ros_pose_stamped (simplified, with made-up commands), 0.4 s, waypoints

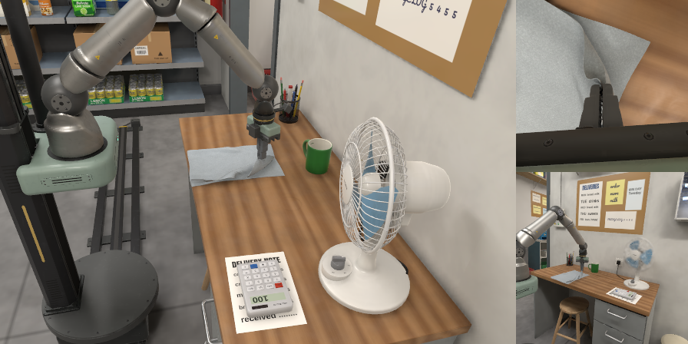R 588 -69 62, 0 0 -100, 40 -92 0, 2. Base. Camera 279 -1102 709, 23 80 -55, 97 -25 4
pose: {position: {x: 0.5879, y: -0.0687, z: 0.0617}, orientation: {x: -0.979, y: -0.202, z: 0.001, w: 0.001}}
gripper: {position: 0.0018}
base: {forward: 0.0000, left: 0.0000, turn_left: 0.000}

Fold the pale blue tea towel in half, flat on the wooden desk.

pose: {position: {x: 0.6009, y: -0.0770, z: 0.0542}, orientation: {x: -0.977, y: -0.212, z: 0.001, w: 0.000}}
gripper: {position: 0.0000}
base: {forward: 0.0000, left: 0.0002, turn_left: 0.000}
